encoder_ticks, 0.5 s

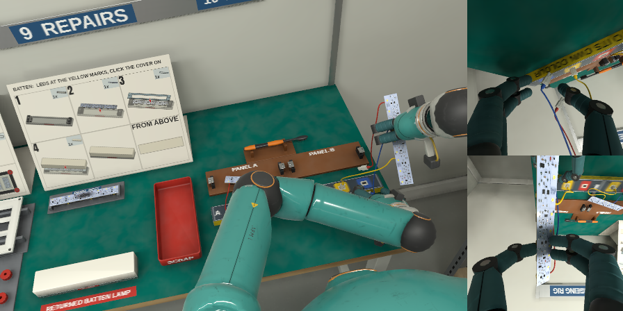R joints 115 82 -73 140 73 -82 -7, 458 -185 254, 62 1 -78, -7 100 -4, 16, tips 0 -19 129, 12 14 131, -12 15 131. L joints 100 4 -91 96 26 -99 -3, 447 -164 49, 80 -6 -60, 33 87 36, 40, tips 0 29 145, 12 -29 147, -12 -29 147. Torso joints 435. Base. Camera -82 176 910, 65 -3 -76, -17 -98 -10
3352,2986,1218,3646,2879,1116,1966,16,0,-19,129,12,14,131,-12,15,131,3186,2093,1012,3142,2344,924,2010,40,0,29,145,12,-29,147,-12,-29,147,435,0,0,2048

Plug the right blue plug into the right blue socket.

3352,2986,1218,3646,2879,1116,1966,1,0,-15,128,12,13,130,-12,9,128,3185,2094,1011,3134,2341,934,2007,41,0,29,145,12,-28,147,-12,-28,147,435,0,0,2048
